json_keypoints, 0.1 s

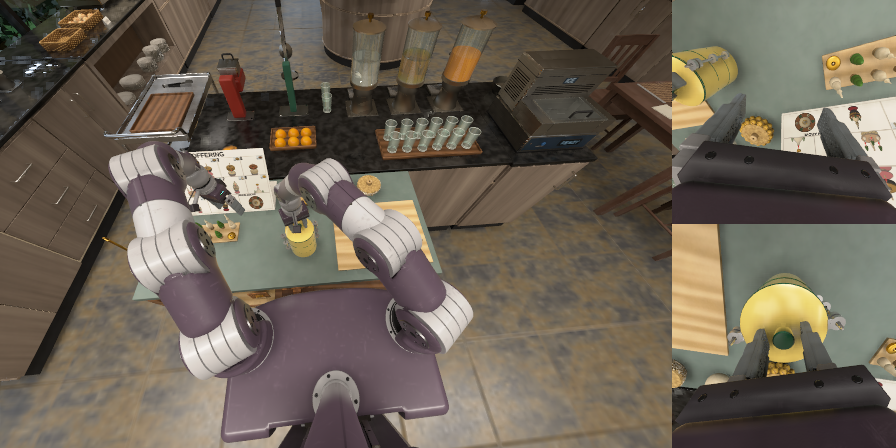R 463 99 180, 1 -1 -100, -35 94 -2, 42. L 524 341 255, 0 -18 -98, 46 87 -16, 94. Base. Camera 12 -4 942, 51 -5 -86, -10 -100 0
{"right": {"points": [461.5, 100.2, 299.6, 474.0, 69.4, 180.1, 452.0, 127.7, 179.0]}, "left": {"points": [523.5, 363.1, 372.6, 550.3, 391.0, 245.5, 497.6, 291.6, 263.7]}, "base": [0.0, 0.0, 0.000]}

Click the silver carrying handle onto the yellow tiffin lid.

{"right": {"points": [461.7, 99.8, 310.0, 474.2, 69.2, 190.6, 452.2, 127.5, 189.6]}, "left": {"points": [523.0, 363.2, 372.7, 549.8, 391.2, 245.6, 497.1, 291.8, 263.7]}}
